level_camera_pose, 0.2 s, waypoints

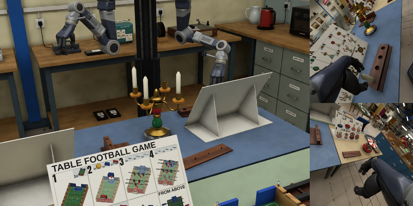R -465 443 1784, 0 100 0, -47 0 -88, 44, tips 15 17 124, 24 76 125, 6 76 125, -10 41 66, -21 39 60. L 311 685 1811, 0 100 0, 38 0 92, 38, tips 15 -21 124, 24 -73 125, 6 -74 125, -10 -40 66, -22 -39 60. Base. Camera 811, -1 39 92, 100 3 0
R384611696500600500453500412044t500500500i500500500m500500500r500500500l500500500 L578671703500600500538500592038t500500500i500500500m500500500r500500500l500500500 B500500500

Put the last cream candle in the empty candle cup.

R384611696500600500453500412043t499500500r500500499 L578675703500600500538500592038r500499499
